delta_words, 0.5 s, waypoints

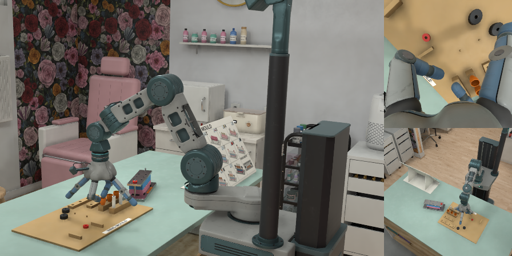R -305 608 1618, 0 100 0, 24 -1 97, 27, tips 0 -23 127, 124 0 138, 0 23 127, -124 0 138. Base. Camera 1522, 1 20 98, 100 -3 0

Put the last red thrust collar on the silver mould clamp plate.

R left 36 down 34 near 85 ccw 10 open 1t500500500i500500500m500500500r500500501 B500500500
